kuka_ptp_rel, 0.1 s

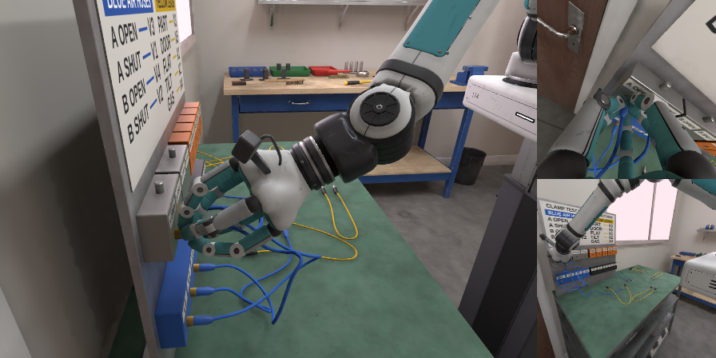R joints -41 55 78 75 -30 54, 754 446 277, 87 10 -49, -4 -96 -27, 6, tips 0 -10 145, 9 -3 146, 5 8 146, -8 11 146, -14 -5 145. Torso joints 849. Base. Camera 662 797 520, 0 -90 -45, -100 -1 1

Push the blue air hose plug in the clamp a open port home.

PTP_REL {A1 -0.13, A2 -0.17, A3 0.14, A4 0.15, A5 -0.09, A6 -0.08}
GRIP(25.4)
